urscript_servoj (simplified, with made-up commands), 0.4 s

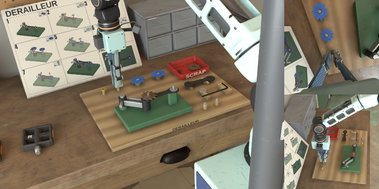R joints -14 49 0 72 0 59 104, 624 148 930, 0 0 -100, -100 0 0, 12. Torso joints 374. Base. Camera -425 452 1555, 79 -29 -53, -40 -91 -9
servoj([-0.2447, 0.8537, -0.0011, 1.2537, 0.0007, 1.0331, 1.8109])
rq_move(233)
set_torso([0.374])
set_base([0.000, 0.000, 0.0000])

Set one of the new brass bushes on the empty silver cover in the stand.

servoj([-0.2313, 0.7324, -0.0051, 1.3903, 0.0040, 1.0175, 1.7926])
rq_move(240)
set_base([0.000, 0.000, -0.0003])
